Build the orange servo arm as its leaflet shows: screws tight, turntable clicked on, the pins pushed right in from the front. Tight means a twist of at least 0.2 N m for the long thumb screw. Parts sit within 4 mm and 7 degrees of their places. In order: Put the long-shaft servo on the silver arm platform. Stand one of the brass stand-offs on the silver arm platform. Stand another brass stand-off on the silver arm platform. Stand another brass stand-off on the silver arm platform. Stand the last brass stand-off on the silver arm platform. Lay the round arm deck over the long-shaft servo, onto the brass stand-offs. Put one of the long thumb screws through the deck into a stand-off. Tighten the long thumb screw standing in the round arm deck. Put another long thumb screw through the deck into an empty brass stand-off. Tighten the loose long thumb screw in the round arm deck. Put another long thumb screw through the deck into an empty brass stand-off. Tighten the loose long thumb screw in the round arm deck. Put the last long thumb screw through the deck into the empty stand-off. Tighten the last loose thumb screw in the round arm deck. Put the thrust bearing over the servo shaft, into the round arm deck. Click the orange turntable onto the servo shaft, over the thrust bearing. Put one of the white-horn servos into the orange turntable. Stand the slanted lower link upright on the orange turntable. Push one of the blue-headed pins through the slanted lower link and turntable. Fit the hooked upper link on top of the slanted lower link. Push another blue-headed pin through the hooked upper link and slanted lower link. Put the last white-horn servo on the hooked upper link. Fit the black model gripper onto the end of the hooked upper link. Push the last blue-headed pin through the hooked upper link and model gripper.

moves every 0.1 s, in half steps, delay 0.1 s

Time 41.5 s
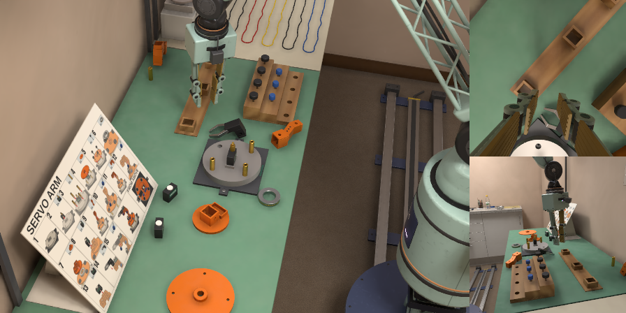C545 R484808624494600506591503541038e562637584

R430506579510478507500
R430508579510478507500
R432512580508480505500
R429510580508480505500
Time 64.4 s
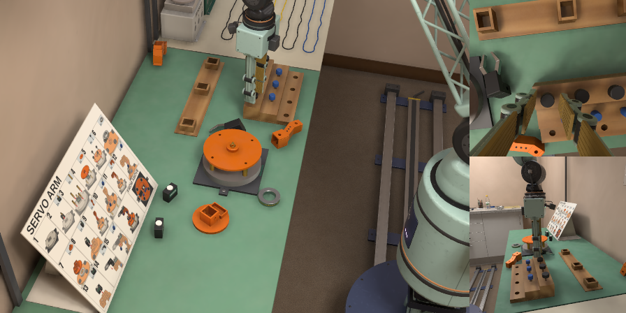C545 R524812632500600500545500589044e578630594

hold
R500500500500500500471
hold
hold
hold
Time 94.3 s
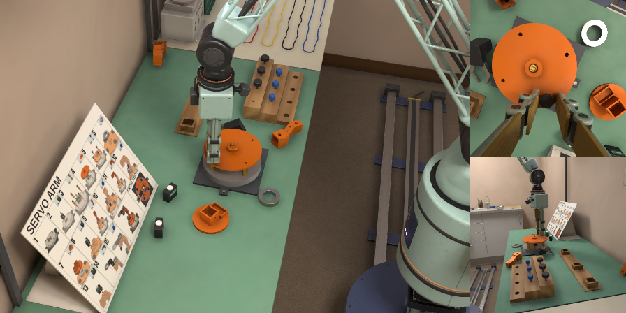C545 R495809566499600501515501401034e563628553

R500500500501422498500
R499500497501418498500
R500500500500420500500
R499500502500420500500
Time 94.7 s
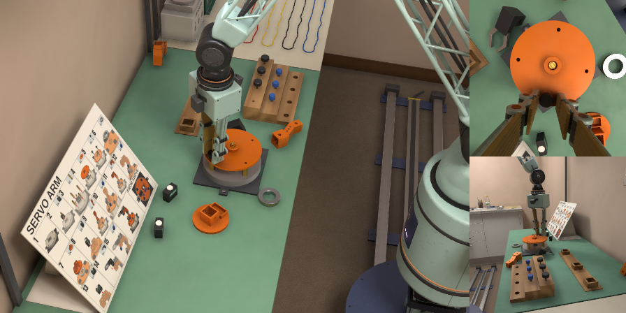C545 R495809565499600501569501427034e563628553

R499500502501420498500
R498500499503420499500
R500500500502420501500
R503498499500420500500
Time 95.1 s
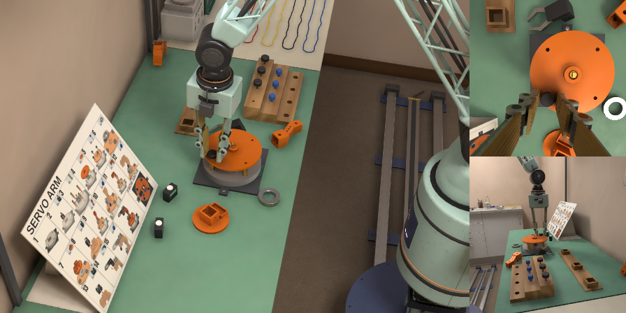C545 R495809565498600501598502481034e563628553

R503500499501420498500
R500500500501420498500
R500500500501420498500
R500500500501420498500
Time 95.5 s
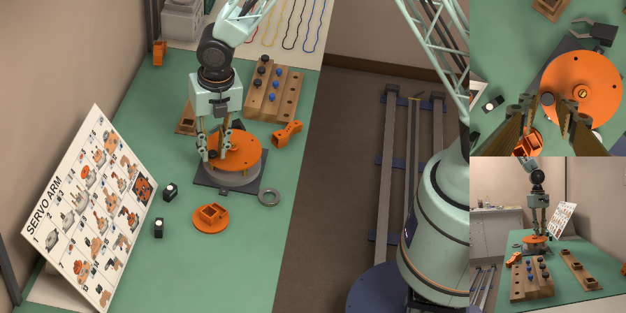C545 R495809565499600501591501541034e563628553

R500500500501420498500
R499500502501420498500
R500500500500420500500
R498500499500420500500
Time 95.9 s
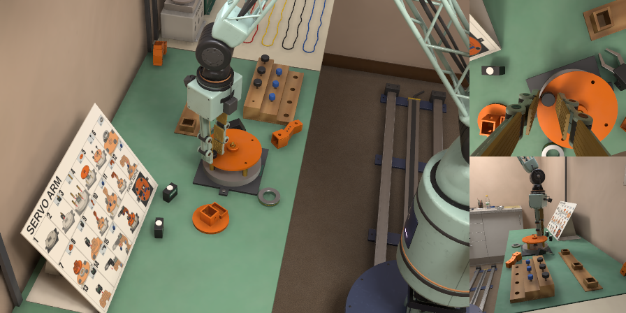C545 R495809565499600501551500586034e563628553

R500500500503420499500
R500502500503420499500
R500500500500420500500
R499500502501420498500
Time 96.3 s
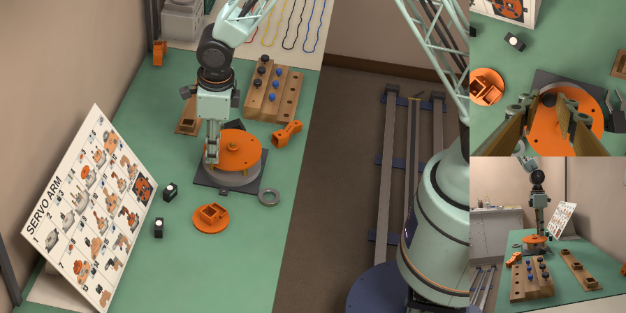C545 R495809565499600501492499600034e563628553

R502500501501420498500
R503500499501420498500
R502500501500422500500
R498500499500420500500
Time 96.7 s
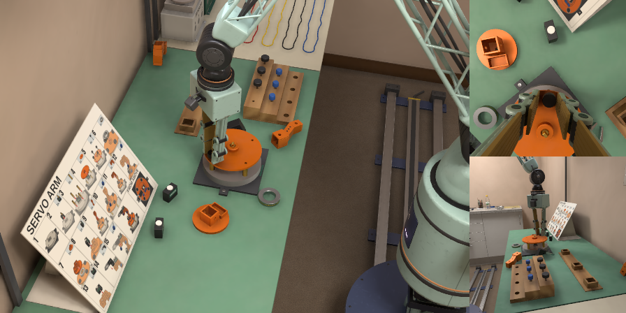C545 R495809565499600501436498577034e563628553

R498500499501420498500
R500498500501420498500
R500498500502420501500
R500500500502420501500
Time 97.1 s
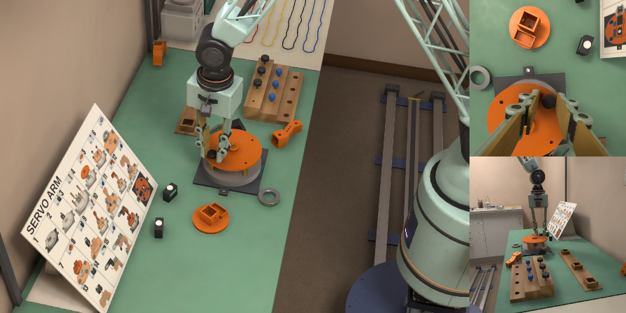C545 R495809565499600501403498525034e563628553

R500500500501420498500
R502500501501420498500
R502500501501420498500
R500500500501420498500
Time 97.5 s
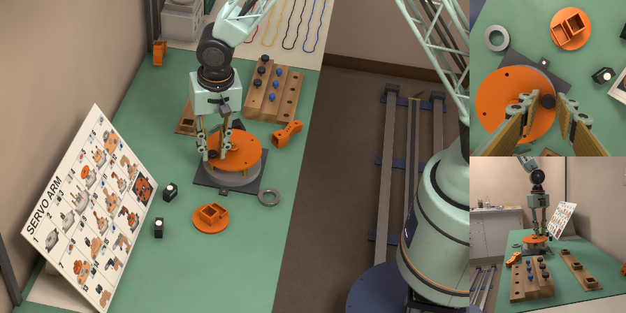C545 R496809565499600501406499465034e563628553

R497502501500420500500
R498500499500420500500
R500500500501422498481
R500500500503434499500
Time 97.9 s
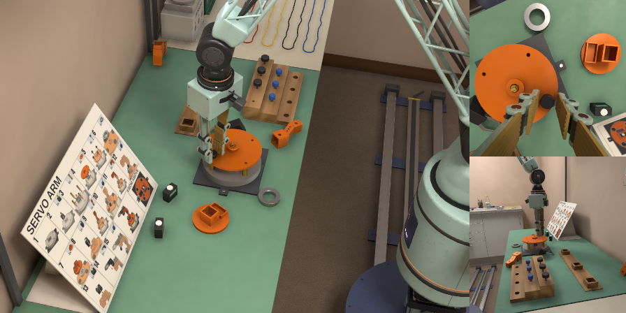C545 R495809565499600501444500417032e563628553

R500502500500452500500
R497502498500474500500
hold
hold
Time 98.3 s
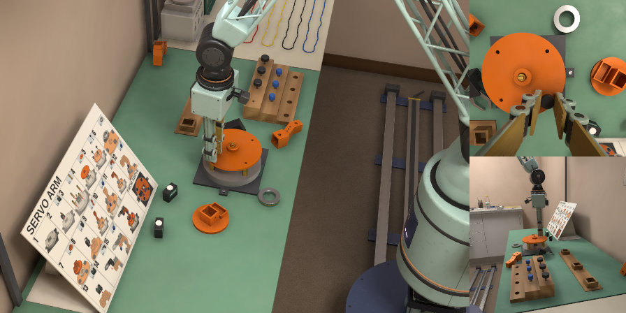C545 R495809566499600501465501406024e563628553

R497502498499536502500
R497502498499570502500
R498502496499582502500
R499502497498582503500
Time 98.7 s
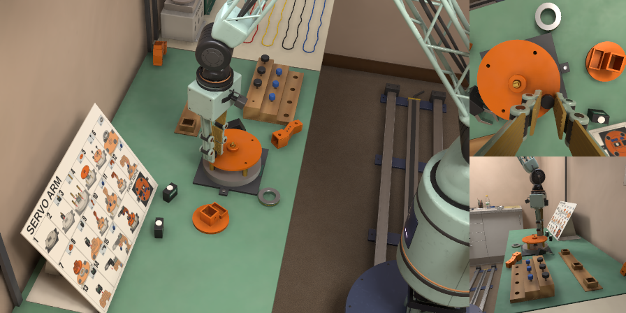C545 R495809566500600502431501428024e563628552

R499502497498582503500
R500500500498584503500
R500500500497584501500
R500500500496582502500
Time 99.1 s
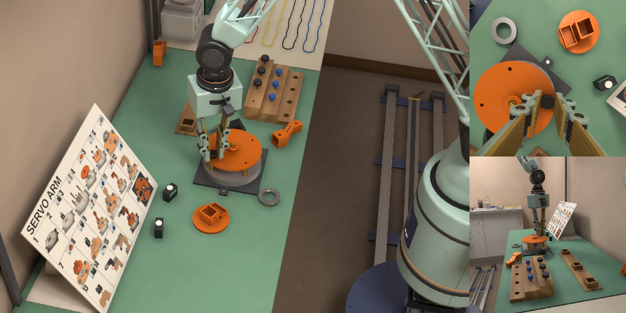C545 R495809565499600502402500481024e563628552

R501502498498582503500
R503502499499582502500
R503500499499582502500
R504500500499582502500
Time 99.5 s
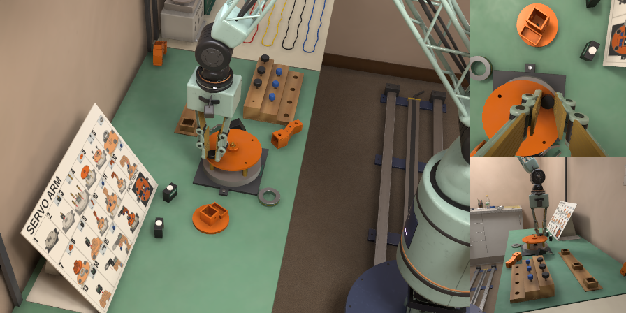C545 R495809565499600501409498542024e563628553

R506500499499582502500
R506500499500580500500
R507500500500580500500
R507500500498582499500
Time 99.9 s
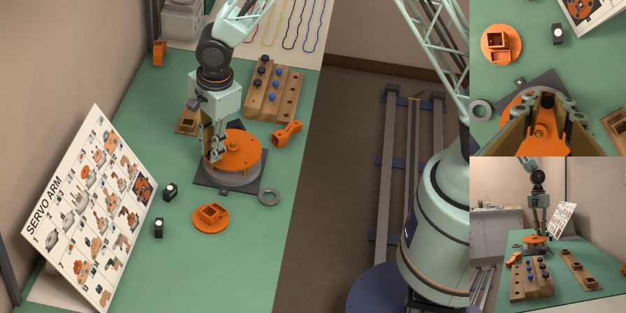C545 R494809565498600501450498586024e563628553

R507500500497582501500
R507500497498580499500
R507500497499582497500
R507500497498582499500
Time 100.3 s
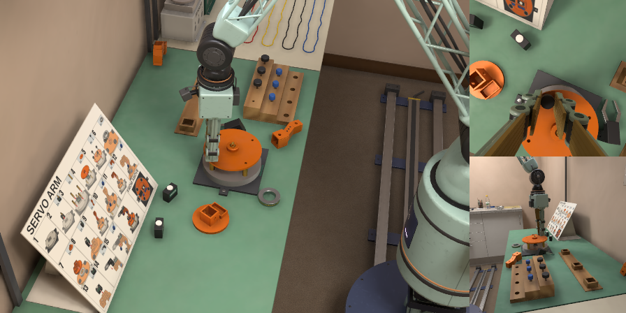C545 R494809566498600502509498600024e563628553

R508500495497582501500
R508500495496582500500
R506500494495582497500
R506500494497580498500
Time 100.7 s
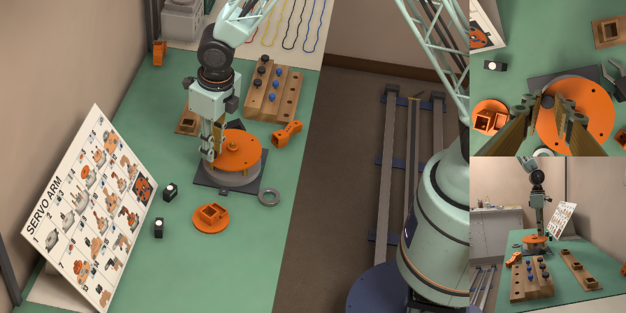C545 R494809566498600502565500576024e563628553

R507500493497582501500
R505500492497582501500
R504500493494580501500
R503502492493582500500
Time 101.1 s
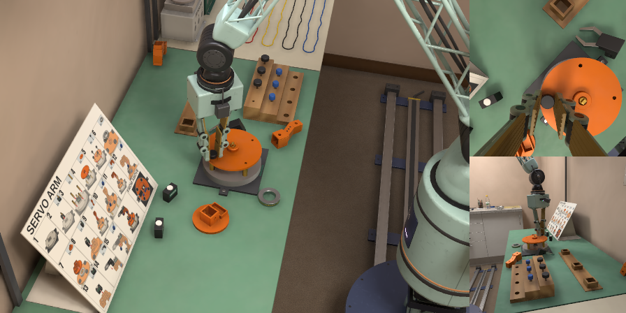C545 R494809566499600503597501525024e563628552

R503502492494582501500
R501500491497582501500
R501500491497582501500
R501500491496580502500
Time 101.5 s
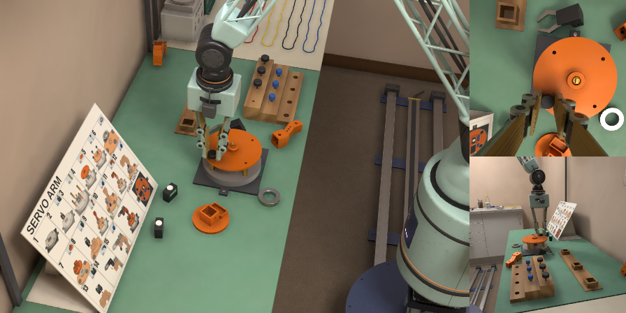C545 R495809566500600503593501464024e563629552

R501500491495580504500
R500500493496582502500
R500500493496582502500
R500500493498582503500
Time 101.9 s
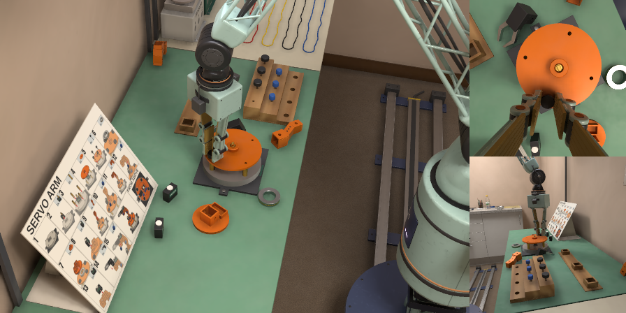C545 R495809566500600502555502417024e563628553

R500500493498582503514
R499500494496568502509
R499500494496548502500
R500500500499526502500
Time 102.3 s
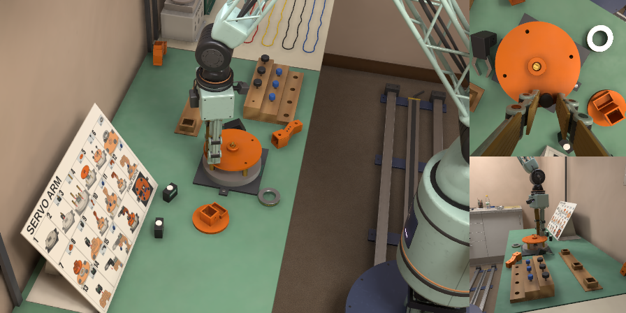C545 R495809565499600501508501400037e563628553

hold
R500500500500502500500
hold
hold
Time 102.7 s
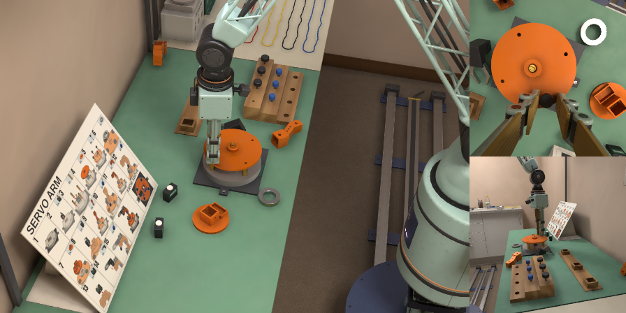C545 R495809566499600501504501400034e563628553

hold
R500500500500466500500
R500500500500432500500
R502500501501418498500
R499500502501418498500
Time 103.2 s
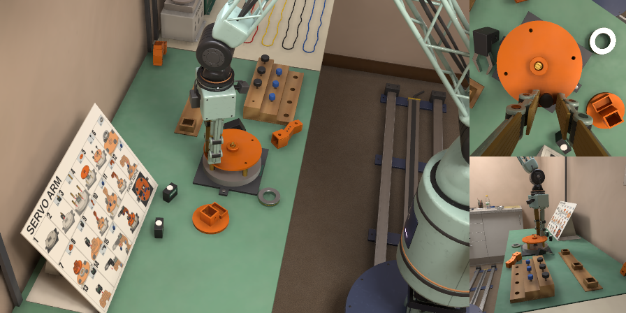C545 R495809566499600501536501407034e563628553

R499500502501420498500
R500500500500420500500
R501500498500420500500
R500500500501420498500
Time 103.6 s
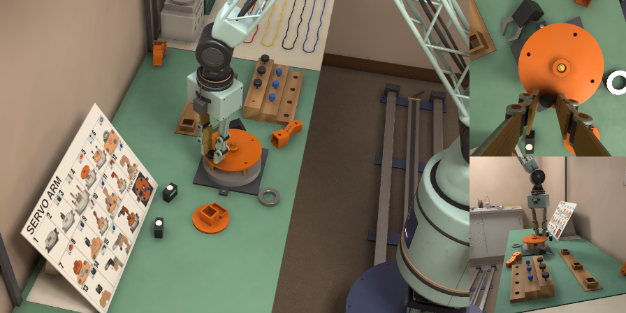C545 R495809566499600501584502445034e563628553

R498500499501420498500
R498500499500420500500
R500500500502420501500
R500500500503420499500
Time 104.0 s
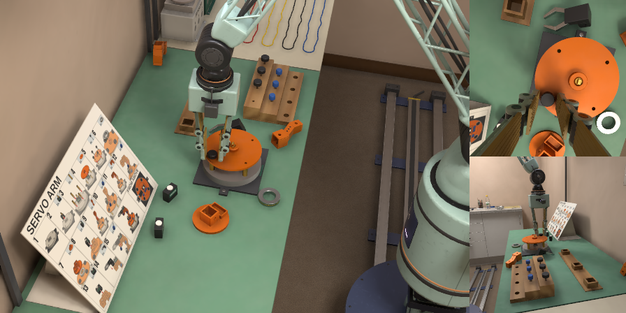C545 R495809565499600501600501504034e563628553

R501500498501420498500
R500500500501420498500
R499500502501420498500
R500500500501420498500
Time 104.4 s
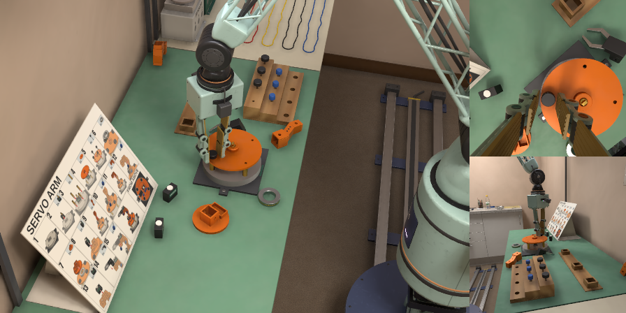C545 R495809565499600501579500561034e563628553

R500500500500420500500
R500500500500420500500
R500500500501422498500
R500502500501420498500
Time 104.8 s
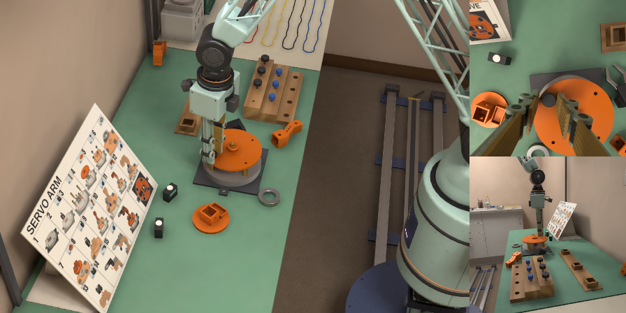C545 R495809565499600501530500596034e563628553

R502500501502420501500
R501500503502420501500
R500498500501420498500
R498500499501420498500
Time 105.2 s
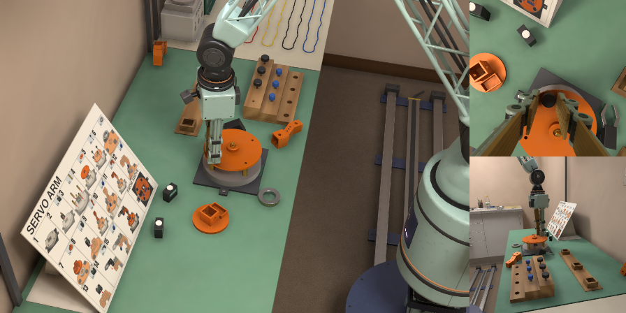C545 R495809565498600501469498595034e563628553

R500500500501420498500
R500500500501420498500
R500500500501420498500
R500500500500420500500
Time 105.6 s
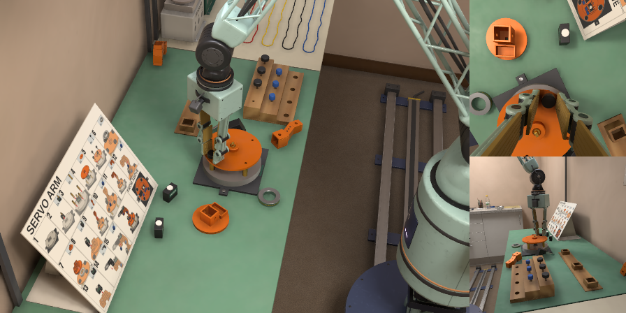C545 R495809565499600501420499560034e563628553

R500500500500422500500
R500500500502420501500
R500500500503420499500
R500500500501420498500
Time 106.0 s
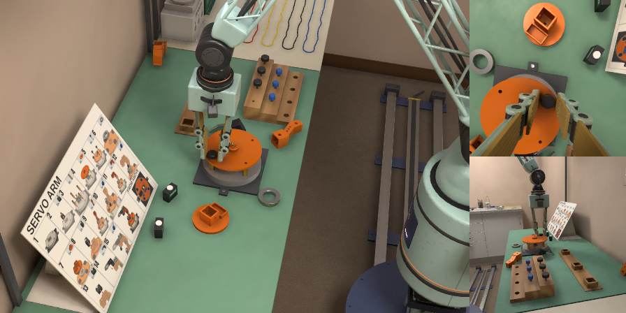C545 R495809565498600501400498502034e563628553

R500500500501420498500
R500498500500420500500
R498498499500420500500
R500500500501420498500
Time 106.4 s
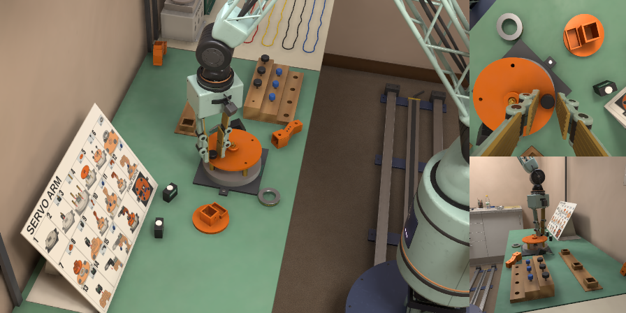C545 R495809565499600501417499444034e563628553

R500500500501420498481
R500502500500434500500
R500502500500454500500
R500502500500474500500
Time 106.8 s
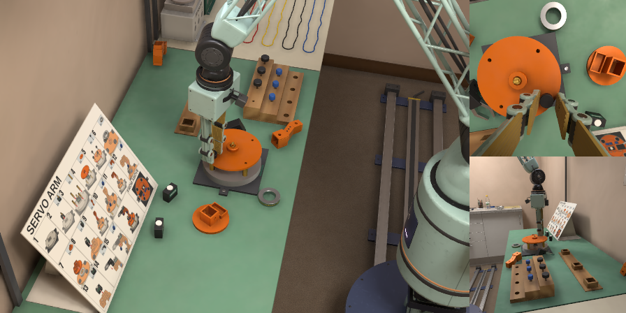C545 R495809566499600501457500410025e563628553

R498502499500490500500
hold
hold
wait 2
R499502497500534500500
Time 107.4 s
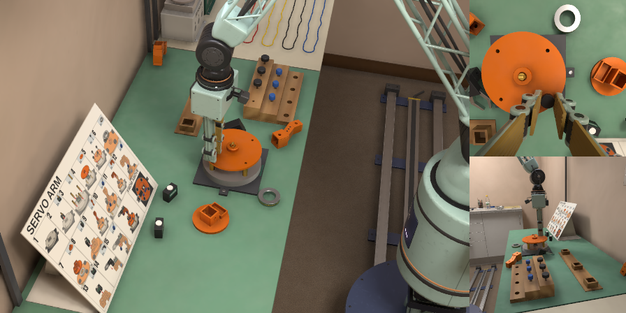C545 R495809566499600501465500406024e563628553

R499502497499568502500
R499502497499582502500
R499502497499582502500
R499502497497580501500
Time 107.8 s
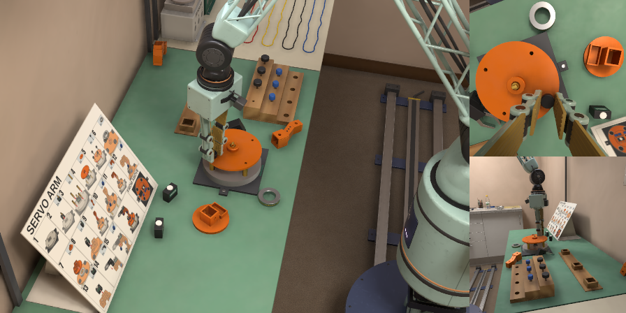C545 R495809566499600502426500433024e563628553

R499502497497580501500
R501502498498582503500
R501502498498582503500
R501502498496580502500
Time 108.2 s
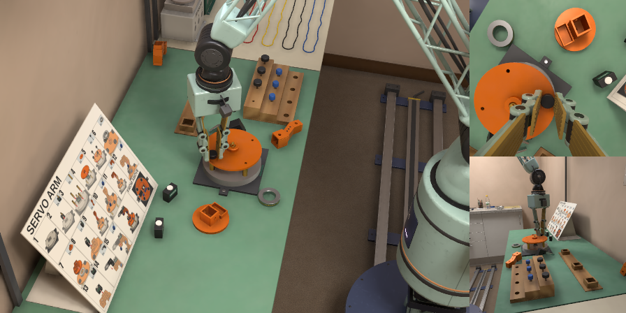C545 R495809565499600502401499487024e563628552

R501500498497580501500
R501500498499582502500
R503500499499582502500
R503500499496582502500
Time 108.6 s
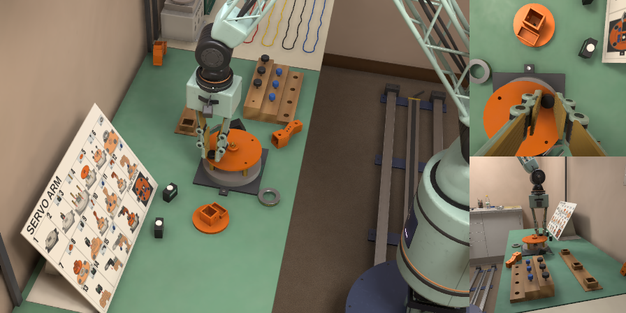C545 R495809565499600502411498546024e563628553

R503500499497580501500
R503502499500580500500
R504502498500582500500
R504500498499582502500
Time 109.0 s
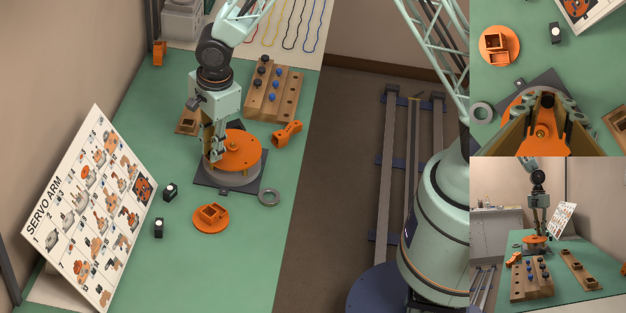C545 R494809565499600502453498588024e563628553

R503500495497580501500
R503500495498580499500
R505500496497582501500
R505500496497582501500
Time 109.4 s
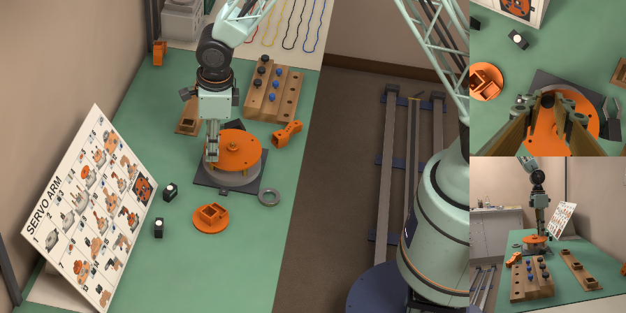C545 R494809566498600502512498599024e563628553

R505500496497582501500
R505500496496580500500
R505500496496580500500
R505500496496582500500
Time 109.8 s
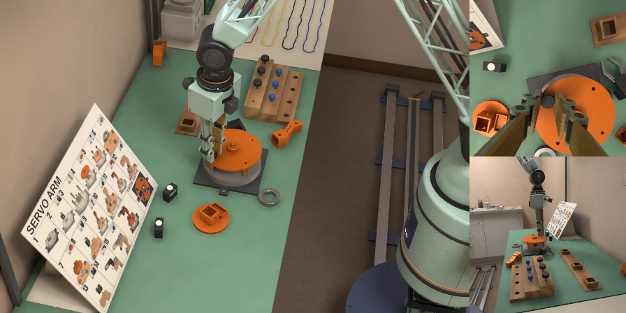C545 R494809566498600503566499575024e563628552

R505500496496582500500
R503500495496582502500
R503498495496582502500
R503498495497582501500
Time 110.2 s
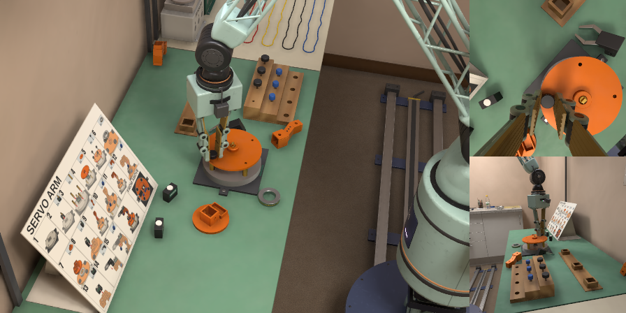C545 R494809566498600502597501523024e563628553

R502498497497582501500
R502500497497582501500
R501500498496582502500
R503500499497580501500
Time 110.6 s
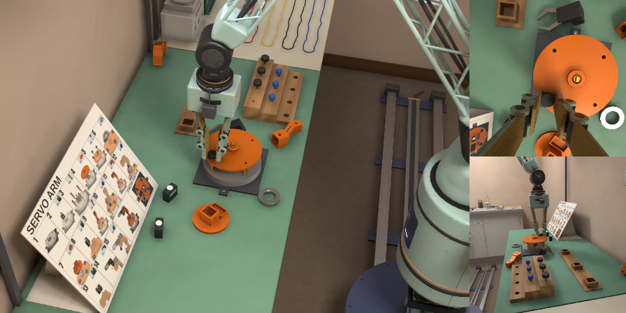C545 R494809565499600502593502464025e563628553

R504500500499564502500
R504500500500544500500
R504500498500524500500
hold
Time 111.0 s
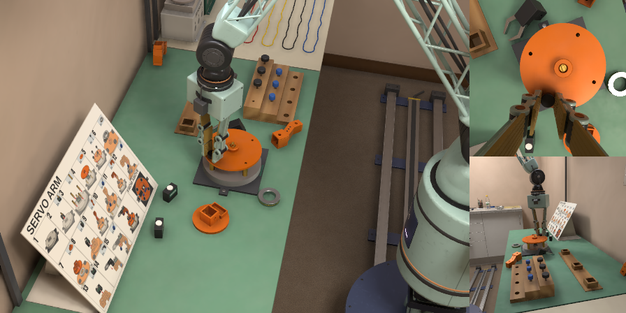C545 R495809566498600501572502431025e563628553

hold
R502500497497518501500
R502500497497532501500
R503500499498524499500
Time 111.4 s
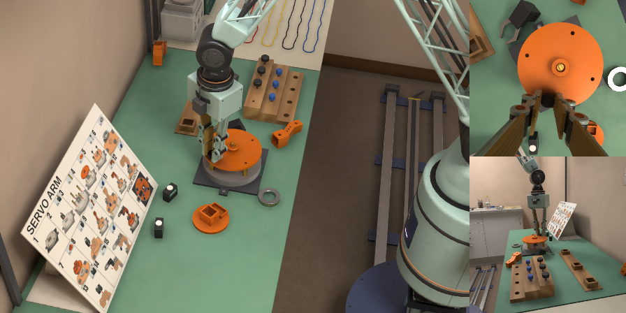C545 R495809566498600501566502425025e563628553

hold
hold
R504500498500504500515
R504500498500504500511
